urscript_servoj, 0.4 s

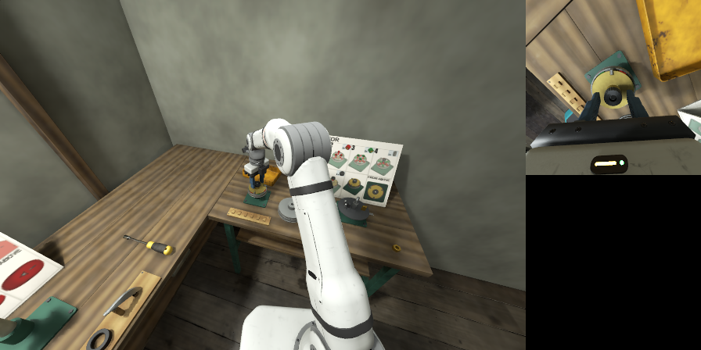R joints -21 39 82 1 60 -28, 633 223 100, -1 0 -100, 75 -66 -1, 48. Torso joints 380. Base. Camera 9 156 662, 77 5 -63, 7 -100 0
servoj([-0.3683, 0.6736, 1.4310, 0.0099, 1.0481, -0.4864])
rq_move(143)
set_torso([0.380])
set_base([0.000, 0.000, 0.0000])

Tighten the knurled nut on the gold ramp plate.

servoj([-0.3699, 0.6747, 1.4273, 0.0097, 1.0505, -0.4836])
rq_move(155)
set_base([0.000, 0.000, -0.0001])
